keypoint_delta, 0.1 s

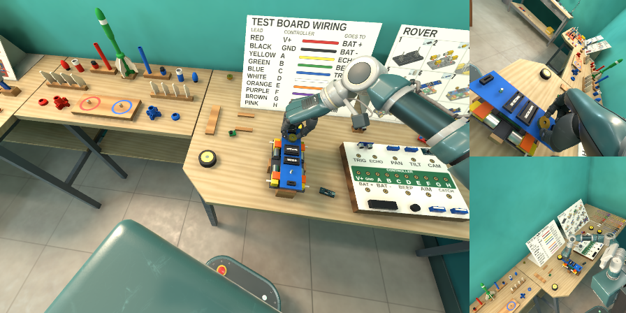R 168 474 361, 0 100 0, -100 0 8, 8, tips 12 31 123, 16 64 125, 6 43 70, -10 40 62, -21 39 56. Base. Head 28 58. Camera 1350, 0 85 52, 100 0 0

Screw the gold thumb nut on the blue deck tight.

R501499499491501500506501502t508533485i506467484m500500497r500500497l500500498 B500500500
